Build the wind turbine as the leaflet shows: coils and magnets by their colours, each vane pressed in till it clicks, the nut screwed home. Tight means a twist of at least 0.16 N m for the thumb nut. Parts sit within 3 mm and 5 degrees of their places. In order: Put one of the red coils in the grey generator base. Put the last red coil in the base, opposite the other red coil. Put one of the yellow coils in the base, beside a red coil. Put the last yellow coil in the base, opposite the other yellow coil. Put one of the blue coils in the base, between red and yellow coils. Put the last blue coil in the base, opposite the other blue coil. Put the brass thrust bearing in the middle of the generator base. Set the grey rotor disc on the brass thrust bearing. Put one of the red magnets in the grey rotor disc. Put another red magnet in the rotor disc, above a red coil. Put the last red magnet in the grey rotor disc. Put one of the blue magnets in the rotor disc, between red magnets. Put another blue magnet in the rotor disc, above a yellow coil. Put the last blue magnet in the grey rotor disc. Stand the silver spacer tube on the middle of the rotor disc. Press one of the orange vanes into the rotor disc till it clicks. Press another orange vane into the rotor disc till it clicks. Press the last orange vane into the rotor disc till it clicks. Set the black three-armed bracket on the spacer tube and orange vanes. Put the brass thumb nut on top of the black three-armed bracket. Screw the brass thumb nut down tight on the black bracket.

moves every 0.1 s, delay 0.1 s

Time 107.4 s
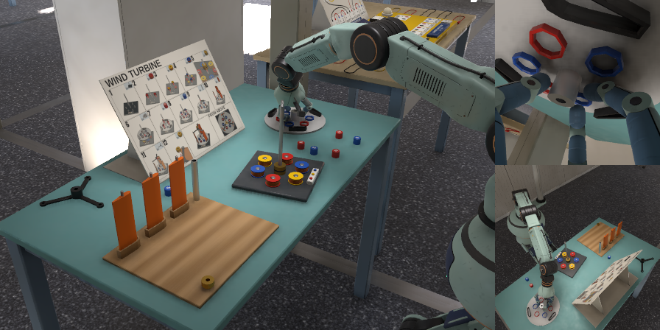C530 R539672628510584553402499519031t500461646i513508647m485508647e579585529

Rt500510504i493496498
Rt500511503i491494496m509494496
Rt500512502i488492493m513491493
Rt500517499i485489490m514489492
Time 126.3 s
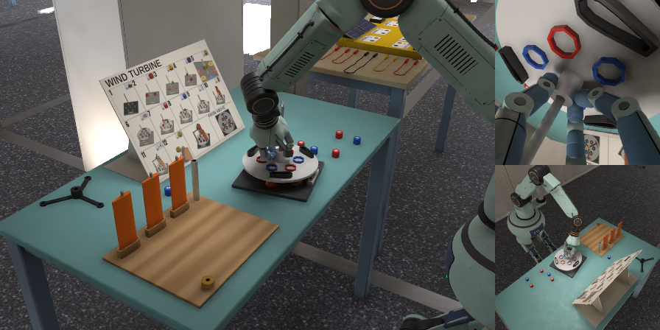C530 R522660539517586548402516508016t500468655i503504645m490503647e569545485

R502505502
R501505502i501498499
Ri501497498
R500499500i502495497
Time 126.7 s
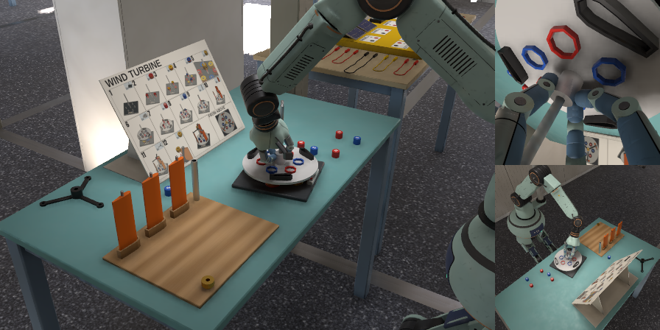C530 R522662539517586548402516508016t500468655i504504645m490503647e568546485

R500499500i501494497
Ri499493497
Ri498492498
hold
hold
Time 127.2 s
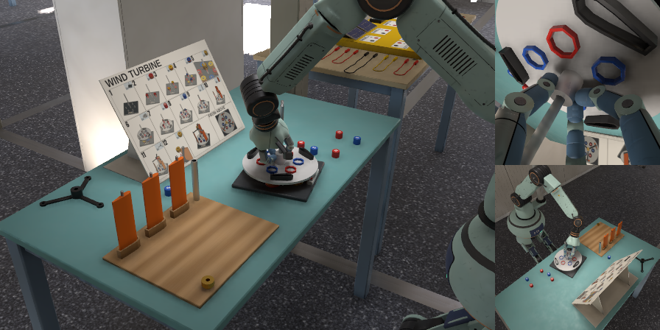C530 R522662539517586548402516507016t500468655i505503644m490503647e568546485

Rt500502499i507504501m496499499
Rt500489497i509505500m492505499
Rt500490497m493506499
Rt500490496i507505502m493507499
R500501500t500491495i502502502m496504500
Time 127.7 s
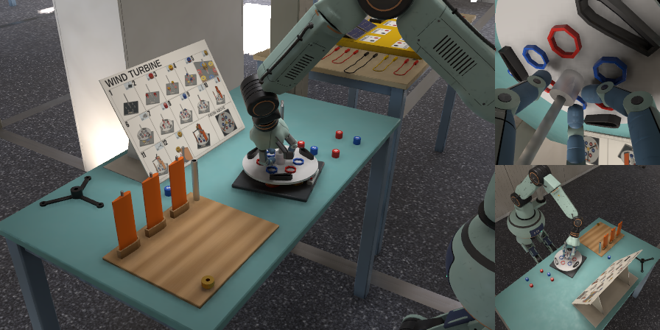C530 R522662539517586548402516507033t500459653i513507644m484507646e568546485

Rt500496496i500500502m499501501
Rt500501497m501500501
Rt500504498m502499500
Rt500504499
hold
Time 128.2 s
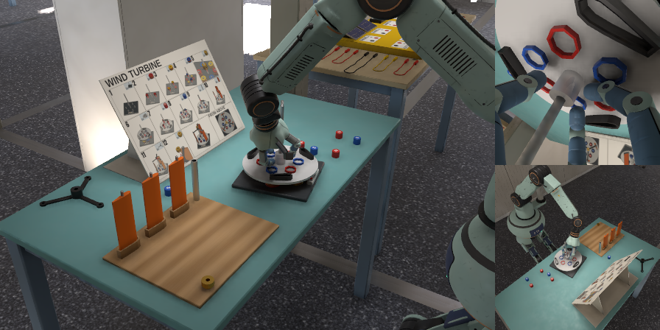C530 R522662539517586548402516507036t500458647i514508646m483509646e568546485

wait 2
R500497498
R501493495
R502487489
R503483482
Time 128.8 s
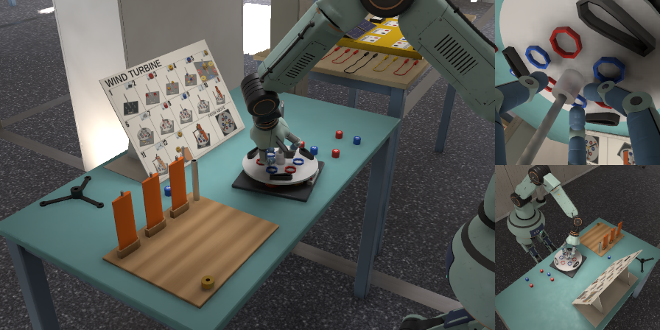C530 R523660537517586548402516507035t500458647i514508646m483509646e569545485

R505482473
R506482468499501500500
R508487474495503502500
R509493484492505504500
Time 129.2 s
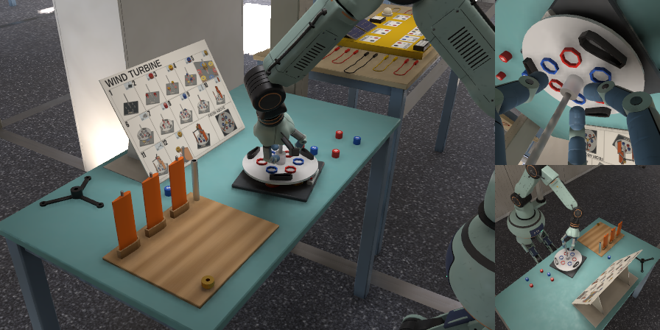C530 R525652525517586547401515508035t500458647i514508646m483509646e573538479

R507497494494504503500
hold
R500500500
hold
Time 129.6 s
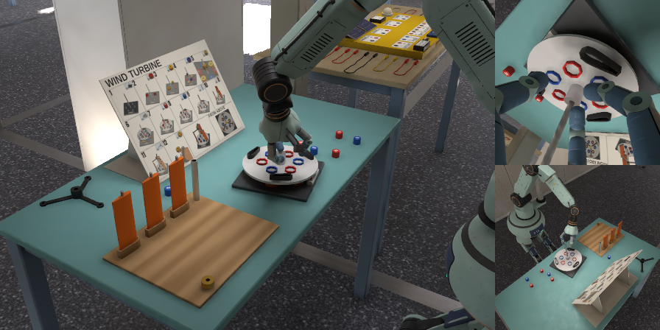C530 R527651523516590541401512511035t500458647i514508646m483509646e577535478

R501500499499501500500t500507499i508505500m495503500
R505499498495503503500t500513499
R510498496490506506500t500512500
R512498495488508507500t500505500i502501500m499501500
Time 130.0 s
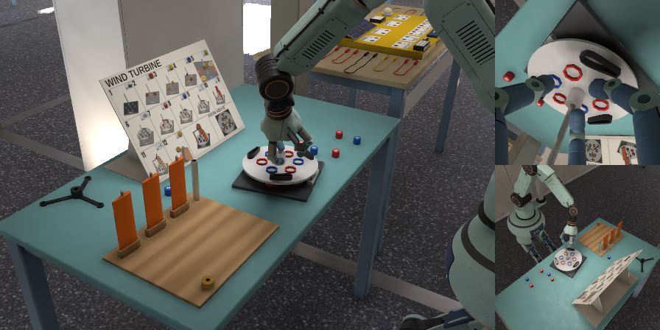C530 R528651522514592536401510514037t500468646i520512646m479512646e579534478

R513498496488508506500t500500499i496498498m505498498
R513498497488508506500t500504500i501500500m500501500
R514498497487508507500t500504499i498499499m502499499
R514499500487508507500t500506499i495497498m505497498
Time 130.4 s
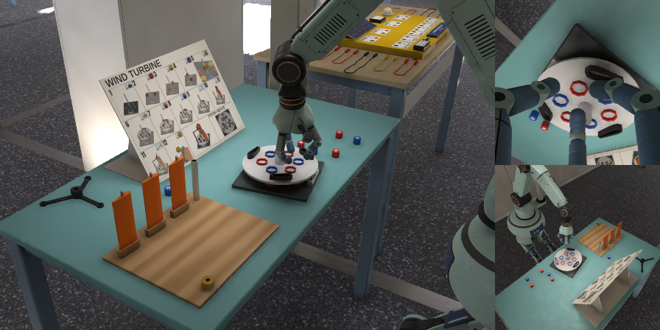C530 R534650519508598517403504525033t500472646i520511646m481512646e585530480

R515499503488508506500t500502501i502501501m498501501
R516499509491510505500t500501500i499500500m501499500
R517499515495512503500t500499501i504502502m496502502
R518500526498514501500
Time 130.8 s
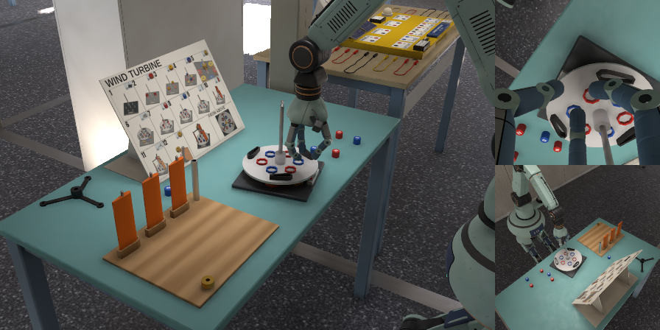C530 R541650521500600501408500538029t500476646i519511645m482511646e591527484

R519501535500515500500
R521501539500516500500m498501500
R522501539500516500500
R520502539500516500500
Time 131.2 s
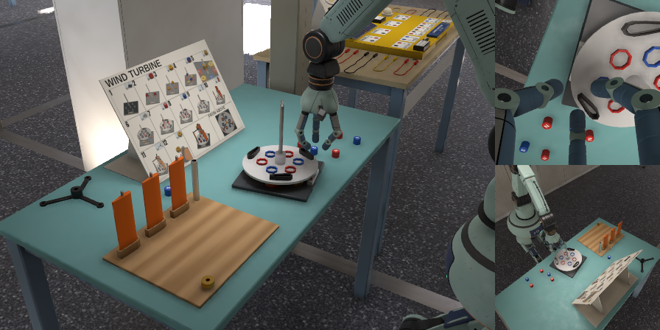C530 R549650537499600500419500559034t500475647i521512647m479512647e594528489

R517502538501516499500
R511503538501515499500
R504504538501515498500
R496506539501514496500
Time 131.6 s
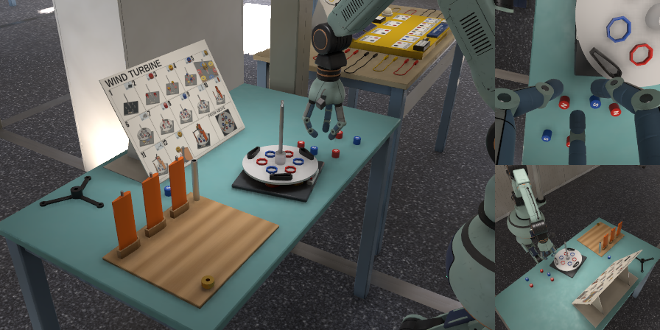C530 R556651553500600500435500576034t500475647i521512647m478513646e594532498

R488507540500513495500
R482509541500514494500
R480511539501513494500
R482517532501510496500
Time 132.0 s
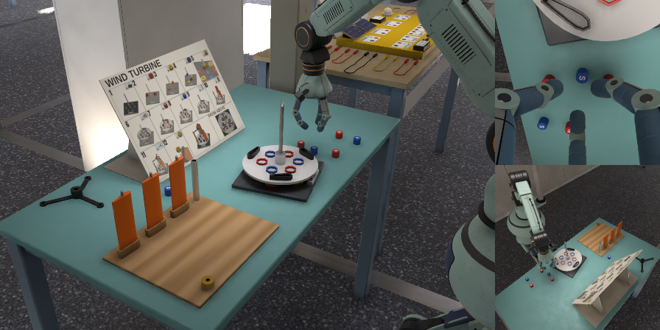C530 R550654571508600498453505588034t500475647i521512647m478513646e588544510

R486522524501508497500
R490525514
R493525506
R496519502
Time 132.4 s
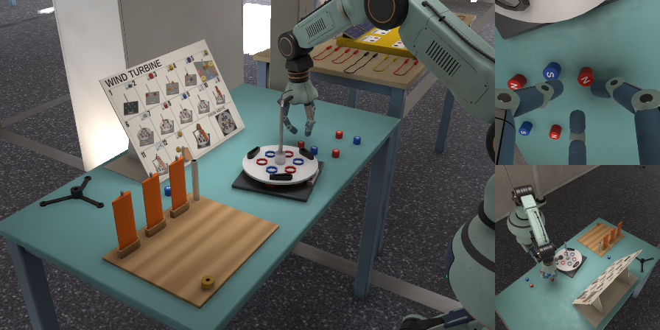C530 R545664580512599498462507592034t500475647i521512647m478513646e582560519

R498511501
R499505501
R499502500
hold
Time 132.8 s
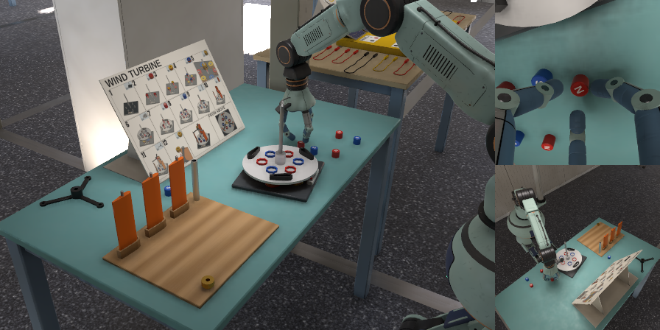C530 R544668581512599498462506592034t500475647i521512647m478513646e581564520

hold
hold
R500502500
R500504500
R500506500
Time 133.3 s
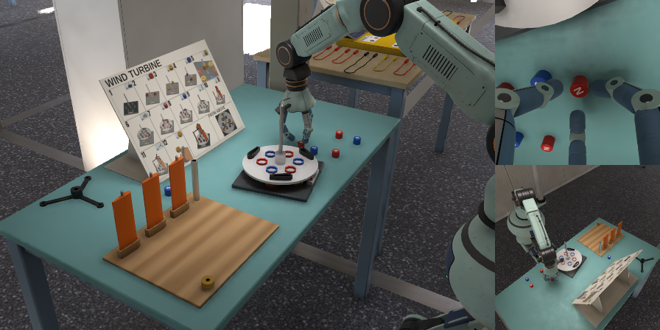C530 R544669580512599498462506592034t500475647i521512647m478513646e580564520

R500506500
R500505501
R500505501
R501506501
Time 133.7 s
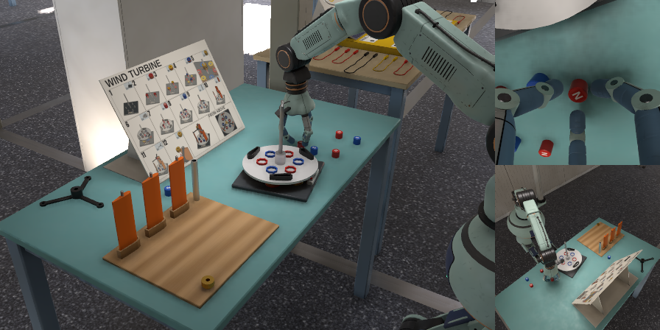C530 R544671581512599498462506592034t500475647i521512647m478513646e580565521

R501506500
R500505500
hold
hold
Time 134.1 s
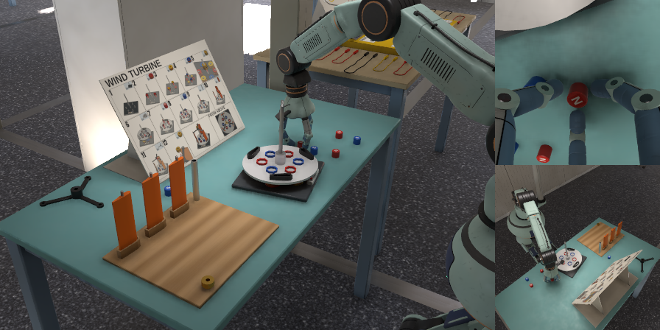C530 R544674581512599498462506592034t500475647i521512647m478513646e580567521

R500500500
hold
Rt500505500i496498500m504498500
hold
Rt500505500i495498500m504498500
Rt500505500i495498500m504497500
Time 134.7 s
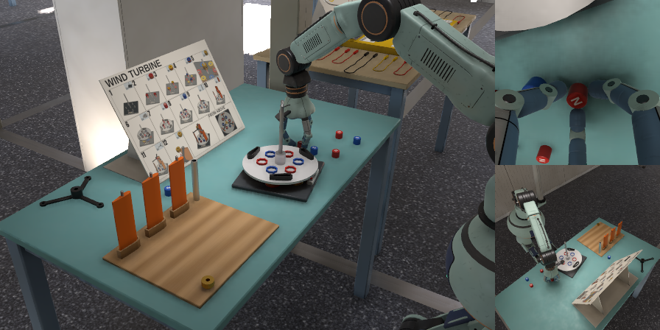C530 R544674581512599498462506592027t500479647i518510647m481511647e580567521

Rt500505500i495497500m504497500
Rt500505500i495497500m504497500
Rt500501499i498499499m502499499
Rt500504498i494497497m506497497
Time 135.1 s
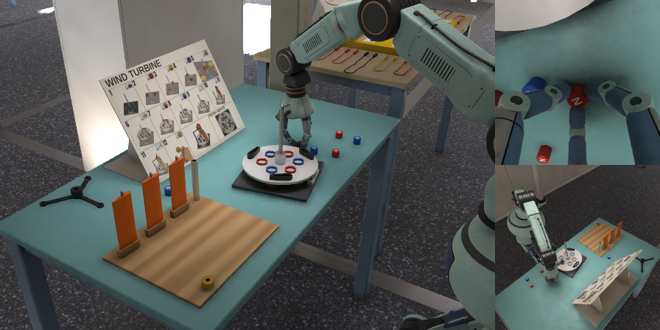C530 R544674581512599498462506592019t500483647i515509648m484509647e580567521

Rt500508496i490494494m510495495
Rt500509496i489493494m511494494
hold
R500499500
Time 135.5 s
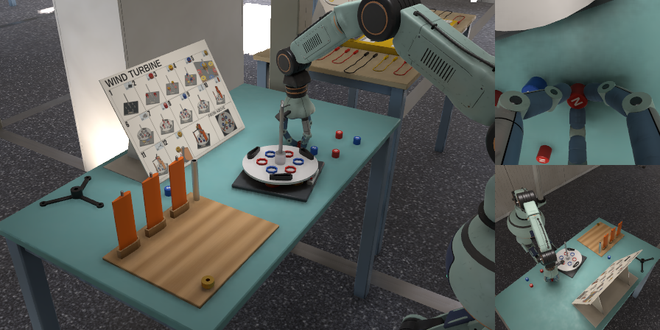C530 R544674581512599498462506592017t500484646i514508647m485509646e580567521

R500496500
R500491500i489494494
R499483500
R498475500
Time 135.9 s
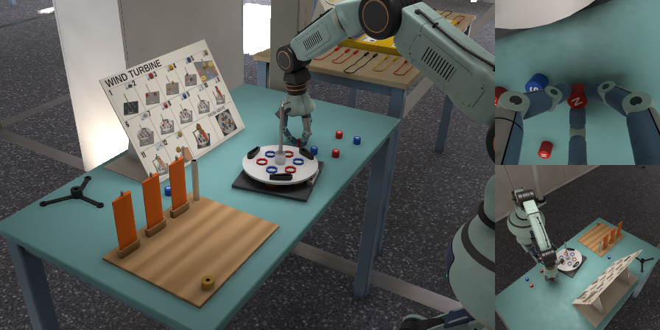C530 R544671581512599498462506592017t500484646i514508646m485509646e580566521

R490469500
R481468499
R469477496
R460486494
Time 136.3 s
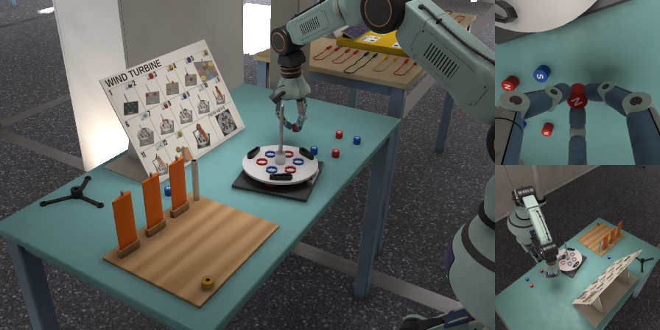C530 R538658580512599499462506592017t500484646i514508646m485509646e580562518

R456492493
R456493492
R457494487
R461496480500499500500
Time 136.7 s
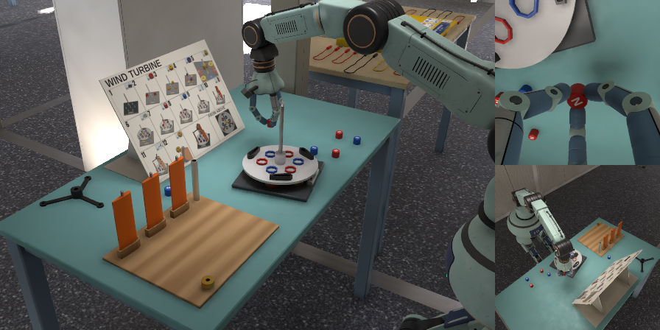C530 R519654577512599498462506592017t500484646i514508646m485509646e572572517

R467497472500496500500
R472499466500495501500
R476499462500494501500m509494495
R481500460500494500500
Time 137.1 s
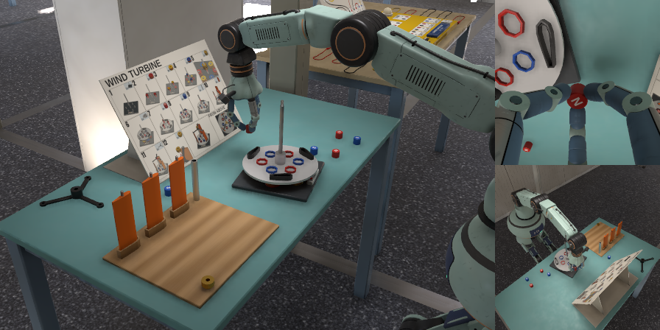C530 R505653564512599499457506590017t500484646i514508646m485509646e565577512

R487500459500495500500
R496502459500496500500
R513504465
R527507473
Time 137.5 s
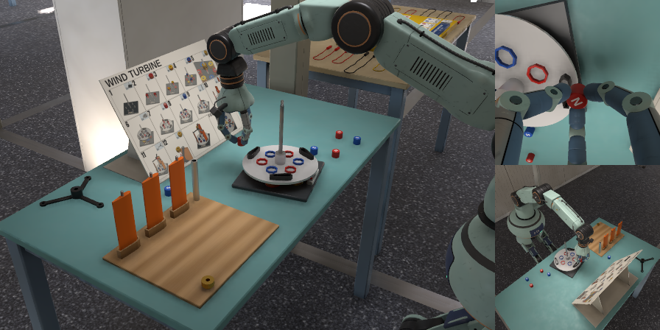C530 R501654546512599501450506586017t500484646i514508646m485508646e562567502

R529511484
R524513493
R516511499
R510506500
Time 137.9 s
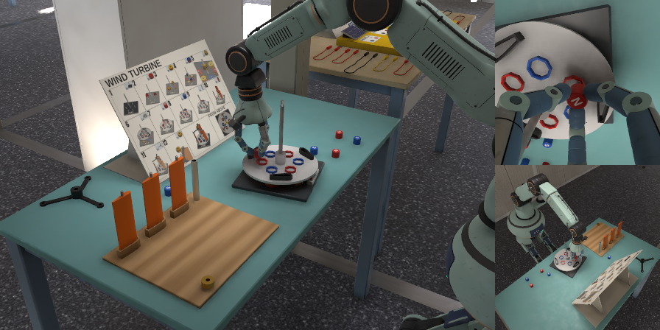C530 R512659540512599501450506587017t500484646i514508646m485508646e568555498

R505503500
hold
hold
hold
hold
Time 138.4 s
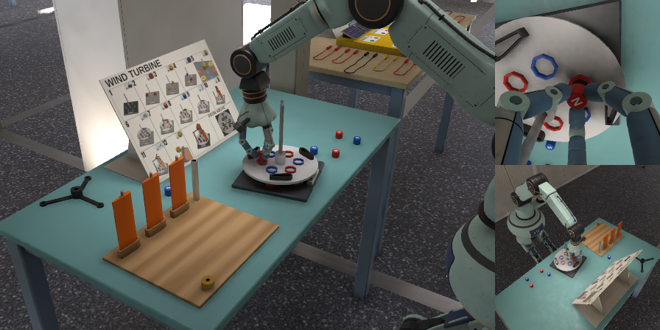C530 R514660540512599500450506587017t500484646i514508646m485508646e569554498

R499501500
R498502500
R499503500
R500503500
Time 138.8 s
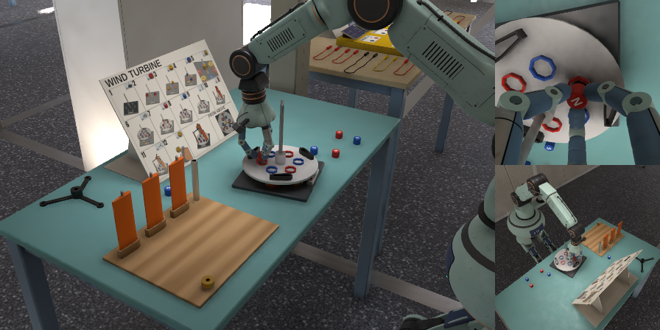C530 R514661540512599500450506587017t500484646i514508646m485508646e568554498

R500503500
R499503500
R499503500
R500503500
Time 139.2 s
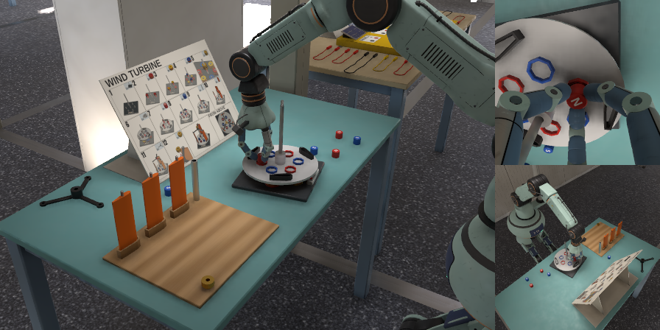C530 R514662540512599500450506587017t500484646i513508646m484508646e568555499

R500500500
hold
hold
hold
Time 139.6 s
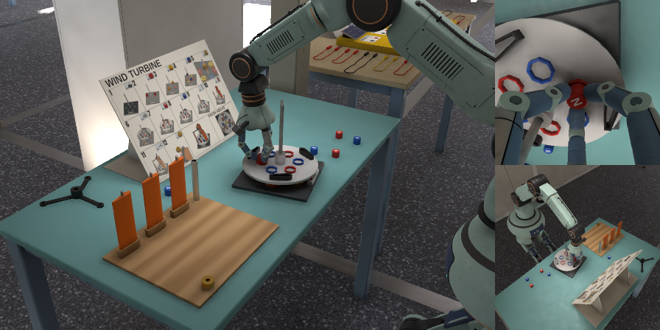C530 R514662540512599500450506587017t500484646i513508646m484508646e568555499

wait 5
R500501500
R500502500t500509496i491494495m510495495
R500503500
hold
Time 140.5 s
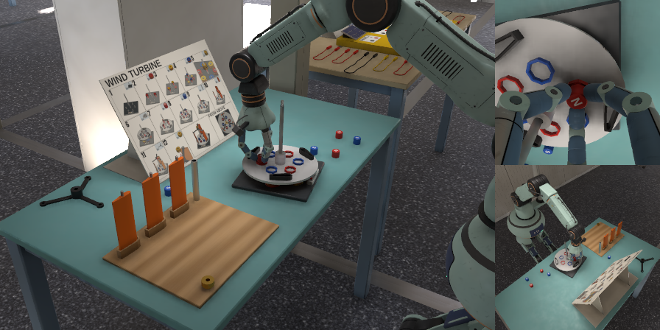C530 R514663540512599500450506587017t500484646i513508646m484508646e568555499

R500501500
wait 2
Rt500504498i495497498m505497498
Rt500499500i499500500m500499500
Rt500498500i502501500m498501500
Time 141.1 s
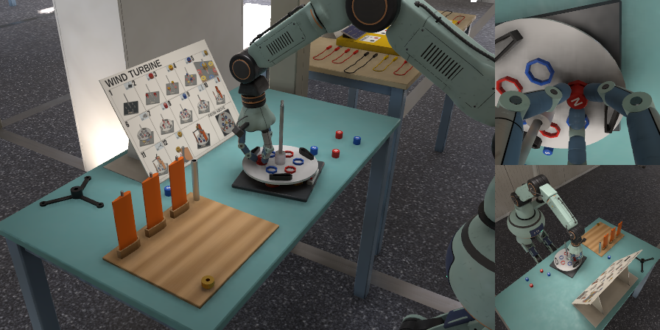C530 R514663540512599500450506587018t500483646i514508646m484508646e568556499

Rt500496500i504502500m497502500
hold
Rm498502500
Rt500498500i502501500m500501500
Ri502501500m500501500
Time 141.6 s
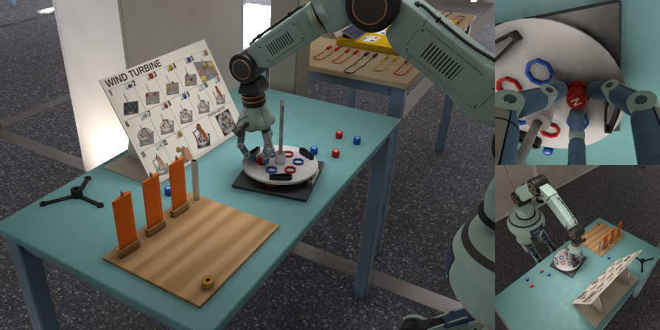C530 R514663540512599500450506587026t500479647i517510646m481510646e568556499

hold
hold
R500496500
R499492500
R495485500
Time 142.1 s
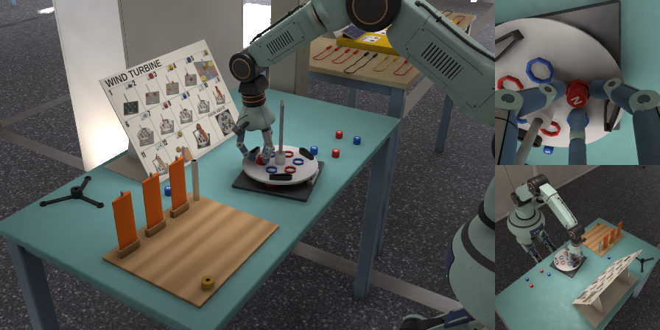C530 R514662540512599500450506587028t500478647i519511646m481511646e568555499

R489480501
R480481508
R474486514
R482493511
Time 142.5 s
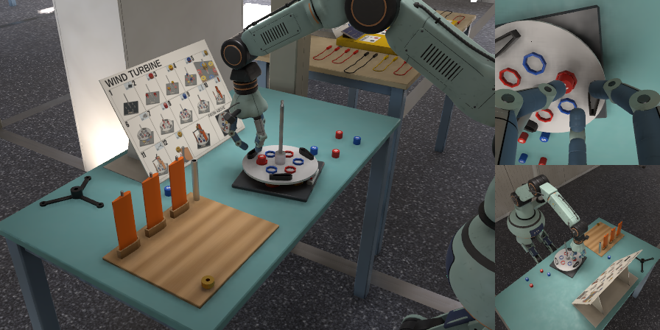C530 R507654542512599500450506587028t500478647i519511646m481511646e567556498

hold
hold
hold
R498499520t500497500i503501500m497501500
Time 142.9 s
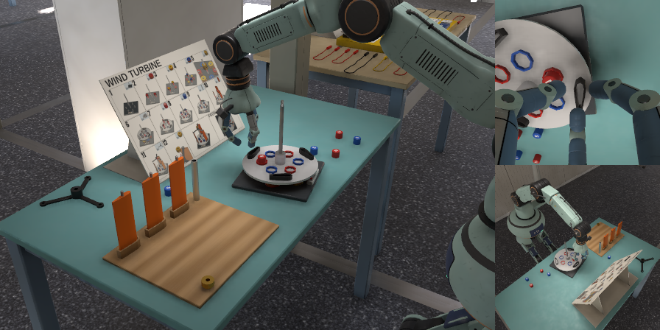C530 R504653544512599500450506587028t500478647i519511646m481511646e565561500

R498498539500499500500
R508499544500494500500t500498500m498501500
R520501539500490500500
R528501536500489501500
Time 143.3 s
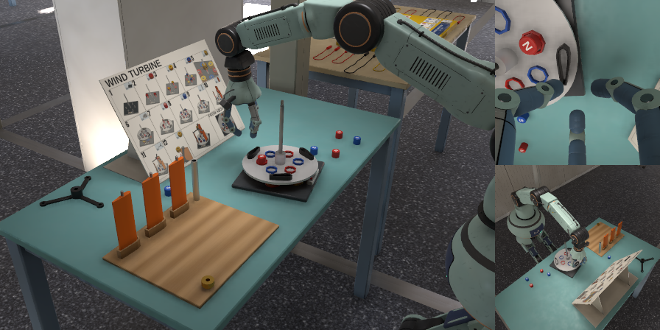C530 R506653559512599501445506583034t500475647i522512646m479512646e565568506

R530502535500489501500
R532502533501490500500
R534502530501490500500
R531501523500487501500
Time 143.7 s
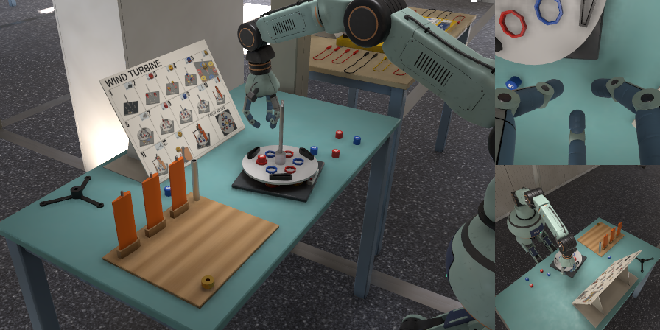C530 R520653574511599503432506574034t500475647i522512646m479512646e571567513

R526502517500485502500
R523502513500485503500
R522502510499485503500
R523502510499484503500
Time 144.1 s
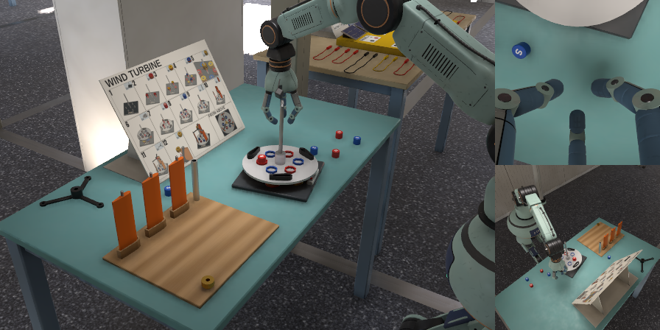C530 R531654582507600504418503557034t500475647i522512646m479512646e578562516

R525502510499484503500
R526501509499484503500
R526501509500484503500
R526502510500484503500
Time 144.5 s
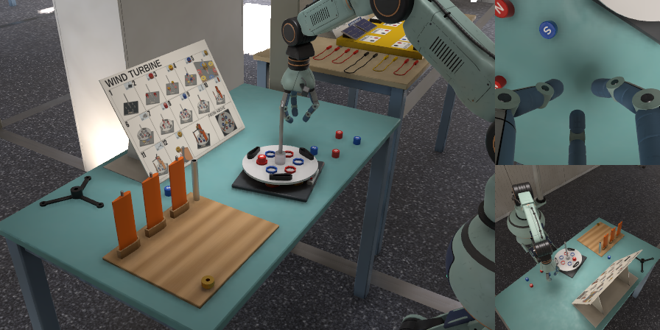C530 R542655586501600503406500535034t500475647i522512646m479512646e584557518

R527502510499484503500
R527502510499484503500
R526502509499484504500
R526502509499484503500
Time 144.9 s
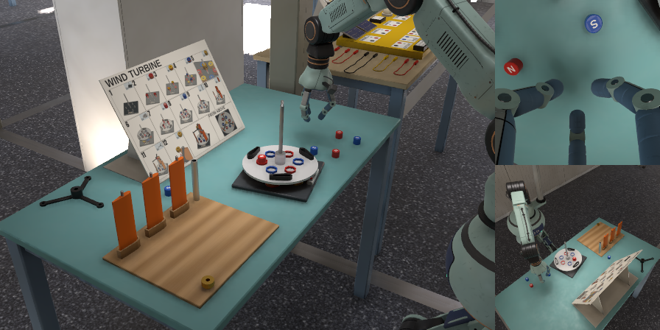C530 R553656590495600502401495511034t500475647i522512646m479512646e591553520

R527502510499483503500
R526503509499483503500
R525504508499484503500
R523509508499488502500
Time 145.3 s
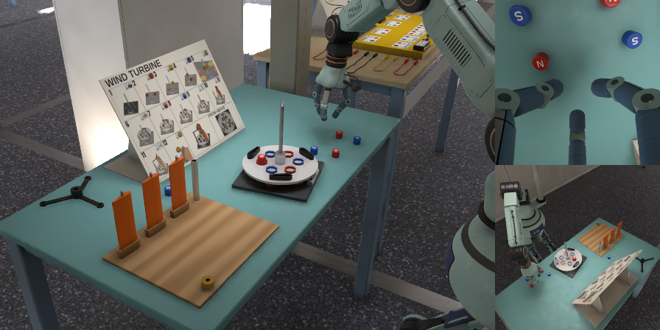C530 R565657594490599499401490486034t500475647i522512646m479512646e597553523

R521515508499491502500
R517521506
R513523504
R508518503
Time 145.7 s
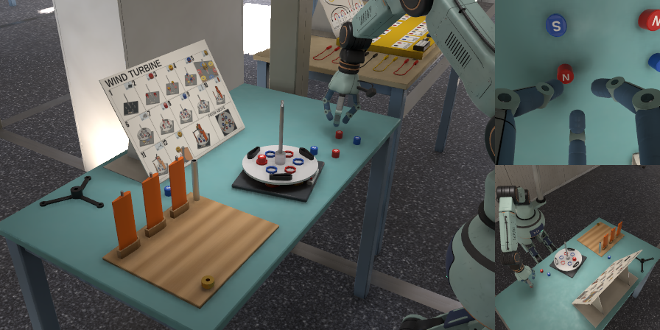C530 R573664597488599496404487475034t500475647i522512646m479512646e601556528

R504511502
hold
hold
R500500500
